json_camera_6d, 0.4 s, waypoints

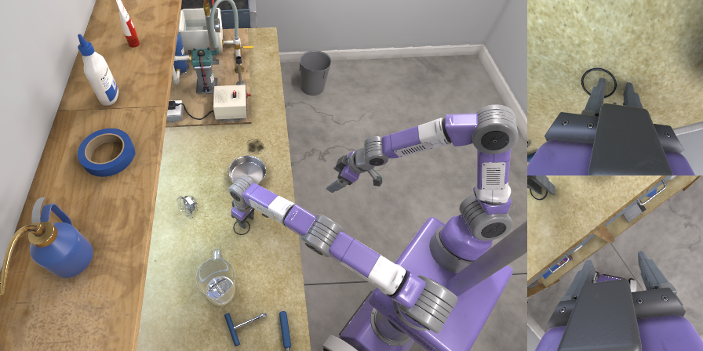R 248 11 1282, -38 37 85, 38 -78 50, 80. L -64 166 1366, 1 55 84, 60 -67 43, 36. Camera 1245, -1 -55 -84
{"right": {"position": [0.248, 0.011, 1.282], "rotation": [-0.844, -0.513, -0.155, 0.379, -0.776, 0.505], "gripper": 0.080}, "left": {"position": [-0.064, 0.166, 1.366], "rotation": [-0.798, -0.499, 0.339, 0.603, -0.670, 0.432], "gripper": 0.036}}

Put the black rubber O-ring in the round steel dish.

{"right": {"position": [0.248, 0.011, 1.282], "rotation": [-0.844, -0.513, -0.155, 0.379, -0.776, 0.505], "gripper": 0.080}, "left": {"position": [-0.064, 0.168, 1.368], "rotation": [-0.798, -0.499, 0.338, 0.602, -0.672, 0.432], "gripper": 0.028}}
